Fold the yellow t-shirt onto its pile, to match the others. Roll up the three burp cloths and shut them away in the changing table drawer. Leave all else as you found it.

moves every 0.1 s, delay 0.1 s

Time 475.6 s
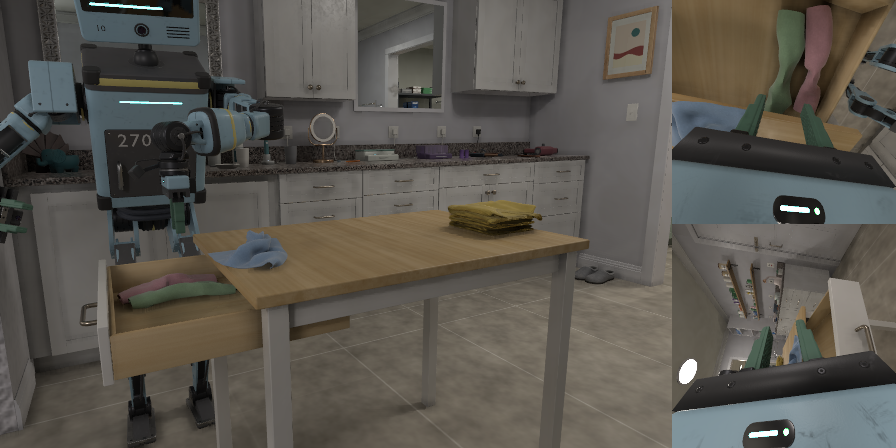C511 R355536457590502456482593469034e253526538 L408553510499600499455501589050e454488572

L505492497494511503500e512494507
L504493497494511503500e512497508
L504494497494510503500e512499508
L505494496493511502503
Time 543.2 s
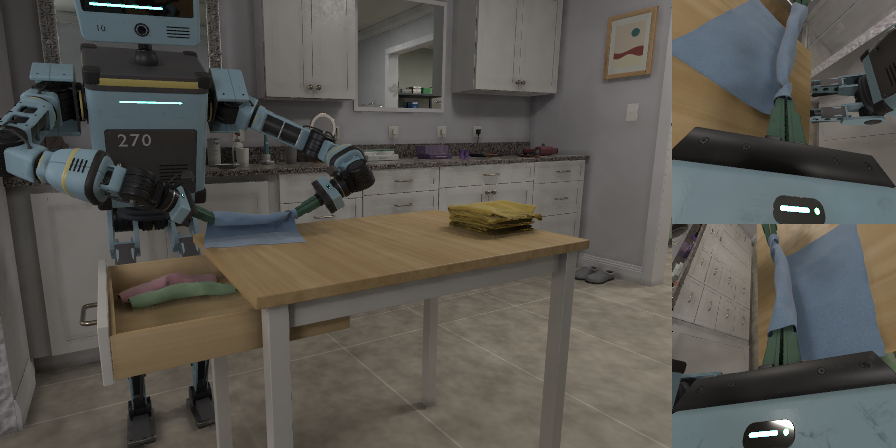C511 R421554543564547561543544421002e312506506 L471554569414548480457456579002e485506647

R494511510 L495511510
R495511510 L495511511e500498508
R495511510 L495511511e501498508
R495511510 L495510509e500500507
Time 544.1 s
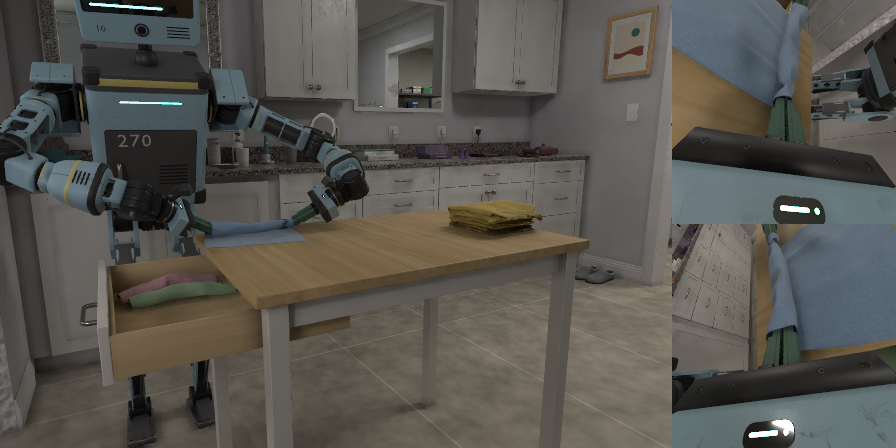C511 R418561549564547561543544421002e310510508 L468561575414548480457456579002e484506651

hold
R500500500500501500500 L500500499500501500500
R500500499500502500500 L501500496500502500500
R500501499500503500500 L502500494500503500500
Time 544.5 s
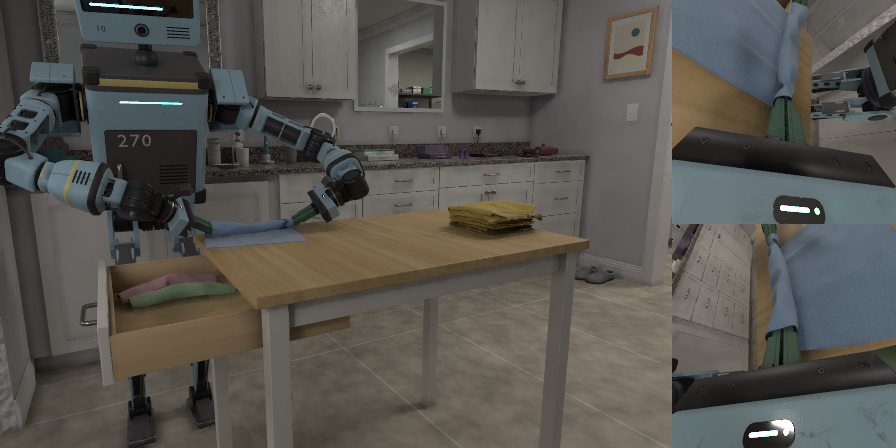C511 R418561549564547560542544420002e310509507 L468561575414548481458456579002e484507650

R500501499500503500500 L502500494500504501500
R500500500501503501500 L503500493501504501500
R500500500501504501500 L503501492501504500500
R500501499500504500500 L503501492500504500500
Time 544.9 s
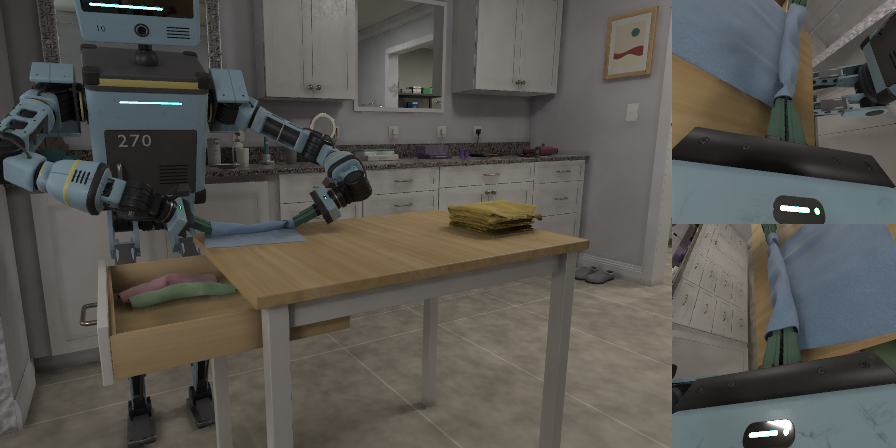C511 R418561548567548557537545419002e309508507 L469561572413547487463455581002e484509644

R500501499500504500500 L502500493500503500500
R500500500501503500500 L502500494501503500500
R500500501501502500500 L502500495501503500500
R500500500500502500500 L501500497
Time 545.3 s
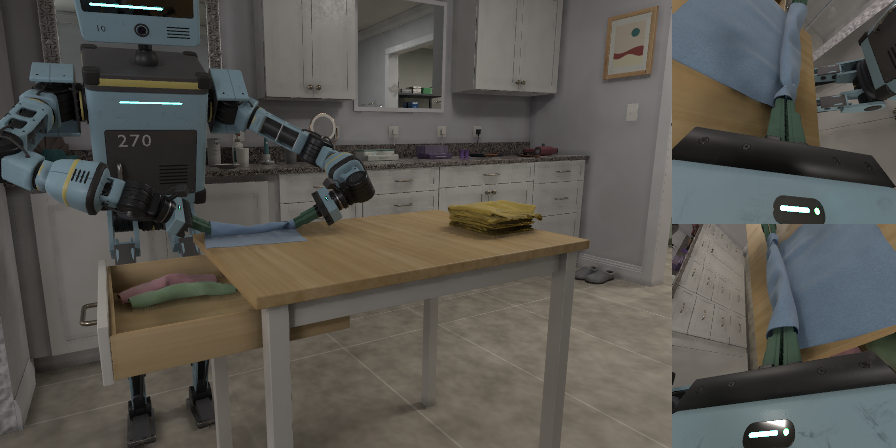C511 R418561548570547554534545417002e308508507 L470561569412547491467454583002e483510638

R500500500
L500500500
hold
hold
hold
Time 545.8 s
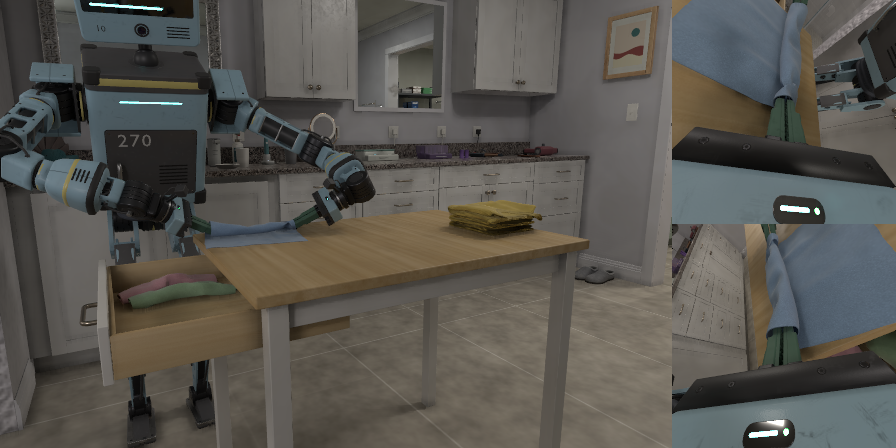C511 R418561548570547553533545417002e308508506 L470561569412547491467454583002e483510637

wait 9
R500501500500500500514
R500501500500500500507
R499501500
R498500499500500501500
R497500498500499501497
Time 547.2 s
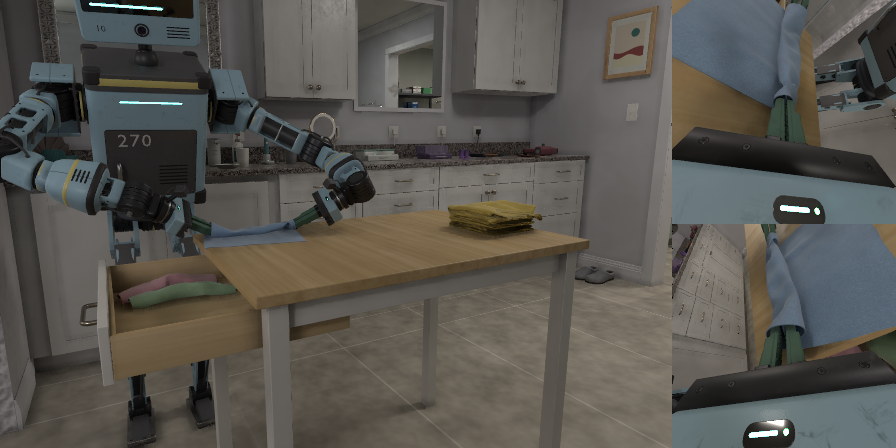C511 R418561548570547553533545417008e308508506 L470561569412547491467454583002e483510637

R496500498500499501500
R495500498499500501506 L500501500
R494499497499500501500 L500501500500500500515
R492499497499499501500 L500501500500500500506
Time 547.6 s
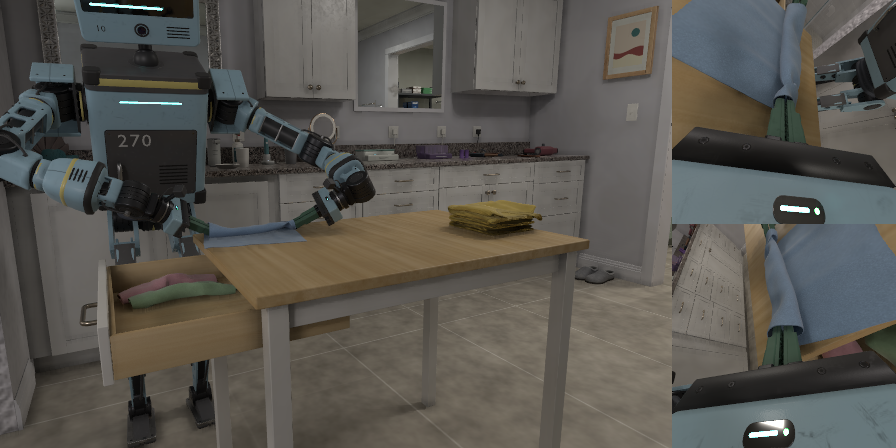C511 R416561547569549553533544417006e307506505 L470561569412547491467454583004e483510637

R491499497
R491499497498500500500 L501501500
R492499497498500500500 L502500501500501499500
R493499497498499501500 L503500501500501498500
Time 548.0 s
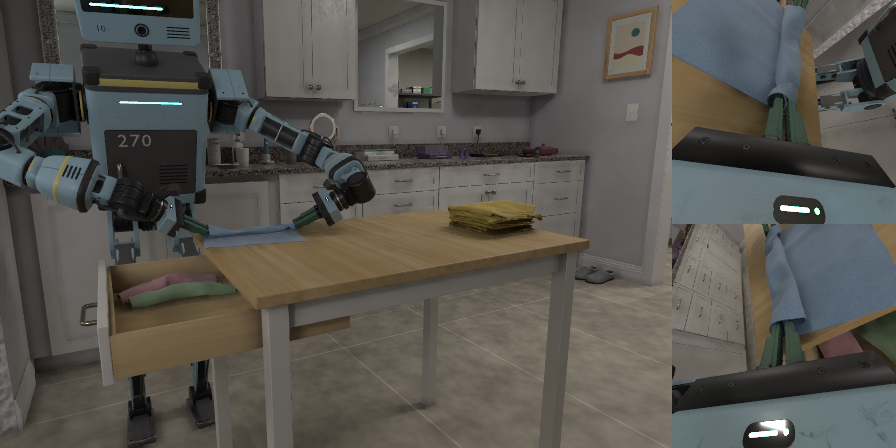C511 R412561546568551552533543416006e304504504 L471561569413548492467455583006e483510637

R494499498498499501503 L504500502501501497500
R496499499 L505500502501502497500
R497498499498500500500 L505500502500502497500
R498497499497499499500 L505500502499502497500
